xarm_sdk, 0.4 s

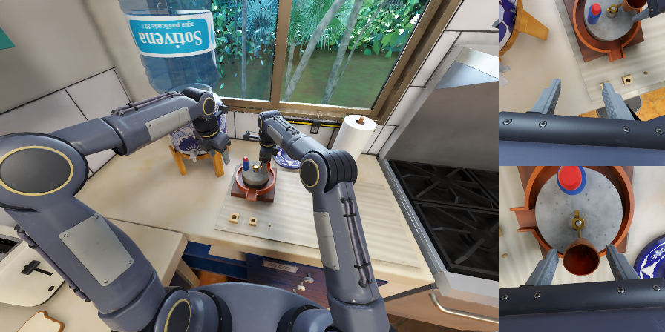R 611 4 148, 0 0 -100, 100 -8 0, 68. L 508 171 275, 18 -9 -98, -48 -88 -1, 59. Base. Camera 55 10 695, 70 8 -71, 12 -99 0
right.set_servo_cartesian([611.4, 4.0, 147.6, -179.7, -0.2, 85.6])
right.set_gripper_position(528)
left.set_servo_cartesian([508.0, 171.3, 275.1, -179.7, -11.9, -28.7])
left.set_gripper_position(455)
base.move(0.0, 0.0, 0.0)

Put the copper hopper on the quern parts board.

right.set_servo_cartesian([611.0, 4.3, 147.8, -179.7, -0.2, 85.6])
right.set_gripper_position(481)
left.set_servo_cartesian([508.1, 171.0, 275.4, -179.7, -11.9, -28.7])
